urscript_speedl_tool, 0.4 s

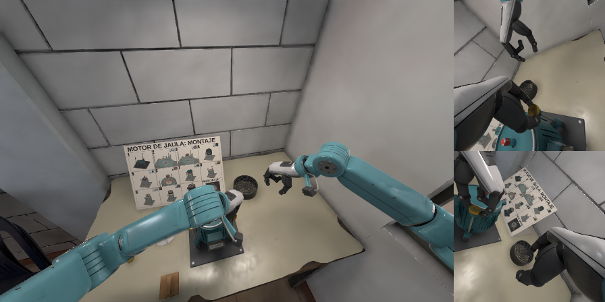R 172 446 341, -1 100 0, -69 0 73, 23, tips 15 20 124, 15 73 126, 6 43 74. L 19 477 251, 0 100 1, -52 0 -85, 11, tips 15 -29 123, 15 -66 125, 7 -44 70. Base. Camera 1432, 0 63 78, 100 0 0

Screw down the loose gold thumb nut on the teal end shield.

speedl(in_tool([0.000, 0.000, 0.000, 0.00, 0.00, 0.00]), a=5) # right
rq_move(194) # right
set_thumb([0.000, 0.000, 0.000]) # right
set_index([0.000, 0.000, 0.000]) # right
set_middle([0.000, 0.000, 0.000]) # right
speedl(in_tool([0.000, 0.000, 0.000, 0.00, 0.00, 0.00]), a=5) # left
rq_move(255) # left
set_thumb([-0.012, -0.012, -0.001]) # left
set_index([0.008, 0.011, -0.003]) # left
set_middle([0.000, 0.000, 0.000]) # left
set_base([0.000, 0.000, 0.000])
